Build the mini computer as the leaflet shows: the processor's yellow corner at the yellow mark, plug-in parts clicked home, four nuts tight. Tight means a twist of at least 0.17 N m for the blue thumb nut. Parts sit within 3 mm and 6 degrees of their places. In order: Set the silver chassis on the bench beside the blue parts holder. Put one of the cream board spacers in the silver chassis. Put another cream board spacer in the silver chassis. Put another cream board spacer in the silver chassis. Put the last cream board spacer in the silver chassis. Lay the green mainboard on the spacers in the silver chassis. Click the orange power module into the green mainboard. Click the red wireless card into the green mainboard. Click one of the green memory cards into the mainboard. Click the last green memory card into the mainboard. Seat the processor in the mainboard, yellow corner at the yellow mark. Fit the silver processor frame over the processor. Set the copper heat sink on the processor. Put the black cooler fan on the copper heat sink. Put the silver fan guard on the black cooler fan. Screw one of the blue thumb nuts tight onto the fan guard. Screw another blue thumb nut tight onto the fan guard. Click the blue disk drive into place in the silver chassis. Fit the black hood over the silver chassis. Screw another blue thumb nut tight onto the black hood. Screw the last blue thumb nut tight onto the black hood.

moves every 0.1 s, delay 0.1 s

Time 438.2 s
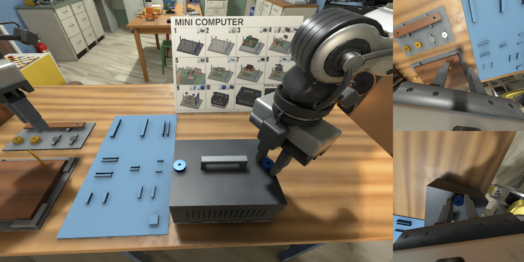C544 R531569301500600500550500413034e602505291 L412558318500600499587500452044e373511258 E494545

hold
R499500500499488499500
R499500500500467499500
R500500500500452500500
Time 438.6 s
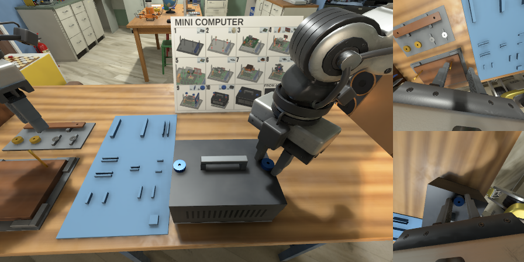C544 R531569301501600499561499421030e601505291 L412558318500600499587500452044e373511258 E494545

R501500499500448500500
R500500499500448500500
R500500500500447500500e500504501
R500500500500447500500
